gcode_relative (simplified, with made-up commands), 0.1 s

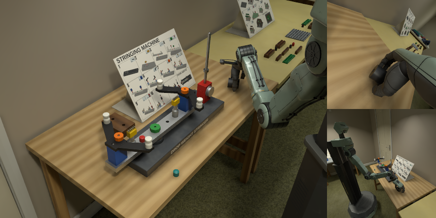R 732 -48 20, 0 0 -100, 93 -38 0, 70, tips 20 11 149, 31 100 150, 9 101 149, -13 48 80. Base. Camera -584 579 895, 79 -15 -59, -19 -98 1

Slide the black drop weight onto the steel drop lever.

G91 G1 X-0.8 Y0.1 Z0.8 A-0.1 B-0.5 C-0.5 S69.7
